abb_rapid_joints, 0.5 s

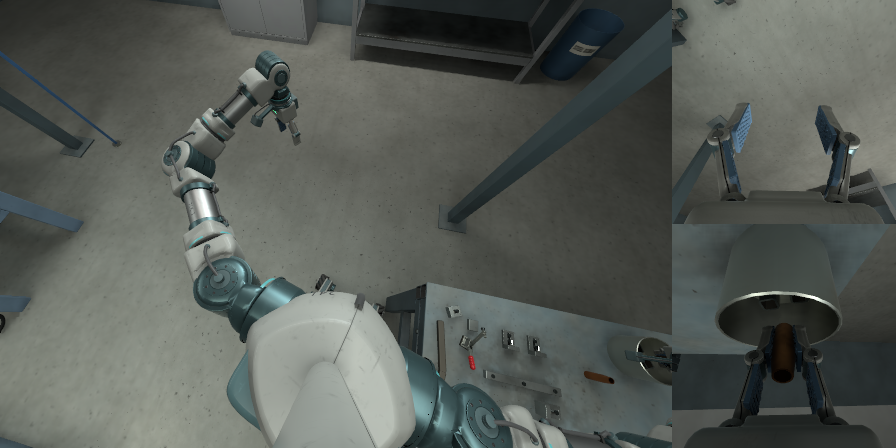R joints 66 79 -72 49 -112 53 -133, 429 -861 212, 21 -52 -83, 92 39 -1, 19. L joints 86 61 -64 85 83 -107 1, 530 432 352, 0 0 -100, 35 94 0, 70. Torso joints 279. Base. Camera 100 24 952, 33 18 -93, 47 -88 0
T_ROB_R: MoveAbsJ [66.0,78.8,-71.8,49.3,-112.1,52.6,-132.8], vmax, fine, tool0;
T_ROB_R: g_MoveTo 18.8;
T_ROB_L: MoveAbsJ [86.1,60.8,-63.8,84.7,83.3,-106.9,1.3], vmax, fine, tool0;
T_ROB_L: g_MoveTo 69.7;
Set_torso [279.2];
Set_base [0.0,0.0,0.0];

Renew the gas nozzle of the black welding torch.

T_ROB_R: MoveAbsJ [64.1,77.4,-72.3,47.4,-111.7,49.9,-132.5], vmax, fine, tool0;
T_ROB_R: g_MoveTo 1.0;
T_ROB_L: MoveAbsJ [86.1,60.9,-63.8,84.7,83.4,-106.9,1.3], vmax, fine, tool0;
Set_base [0.2,0.0,0.0];
